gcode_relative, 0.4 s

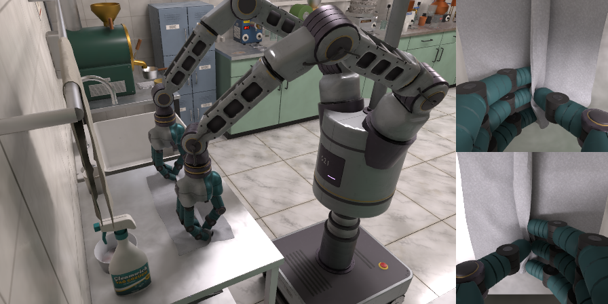R 762 -315 890, -1 0 -100, 100 -1 -1, 0, tips 0 -16 232, 37 6 233, 0 11 235, -37 1 232. L 769 65 890, 0 0 -100, -100 1 0, 0, tips 0 17 231, 37 -5 233, 0 -11 235, -37 -1 233. Camera 1034 856 1695, -36 -78 -52, -91 42 0

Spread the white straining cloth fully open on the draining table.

T1 G91 G1 X-0.2 Y0.2 Z-0.4 A0.0 B0.0 C0.0 S46.6
T1 M100 (thumb) 0.0 -31.8 3.1
T1 M100 (index) 0.0 26.7 1.6
T1 M100 (middle) 0.0 29.5 0.6
T1 M100 (ring) 0.0 32.8 1.1
T2 G91 G1 X0.3 Y-0.1 Z-0.5 A0.0 B0.0 C0.0 S46.7
T2 M100 (thumb) 0.0 28.1 3.1
T2 M100 (index) 0.0 -25.5 0.5
T2 M100 (middle) 0.0 -30.4 1.2
T2 M100 (ring) 0.0 -31.4 1.5
